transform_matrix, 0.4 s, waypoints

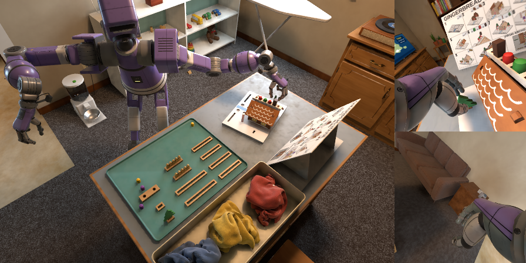R 458 -367 1002, 0 0 -100, 90 -43 0, 34, tips 15 22 125, 24 71 126, 6 71 125, -10 40 66. L 109 762 902, 15 -5 -99, -47 -88 -3, 28, tips 15 -25 125, 23 -68 126, 7 -68 125, -10 -40 66. Base. Camera 1143 317 1816, -65 1 -76, 1 100 -1
right matrix: 0.427 0.904 0.000 0.458 0.904 -0.427 0.003 -0.367 0.003 -0.002 -1.000 1.002; gripper: 0.034; thumb: 0.015 0.022 0.125; index: 0.024 0.071 0.126; middle: 0.006 0.071 0.125; ring: -0.010 0.040 0.066
left matrix: 0.870 -0.469 0.154 0.109 -0.468 -0.883 -0.046 0.762 0.158 -0.032 -0.987 0.902; gripper: 0.028; thumb: 0.015 -0.025 0.125; index: 0.023 -0.068 0.126; middle: 0.007 -0.068 0.125; ring: -0.010 -0.040 0.066
base: 0.000 0.000 0.000

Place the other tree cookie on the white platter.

right matrix: 0.427 0.904 0.000 0.458 0.904 -0.427 0.003 -0.367 0.003 -0.002 -1.000 1.001
left matrix: 0.870 -0.469 0.154 0.099 -0.468 -0.883 -0.045 0.738 0.157 -0.033 -0.987 0.947; index: 0.023 -0.069 0.126; ring: -0.010 -0.040 0.065
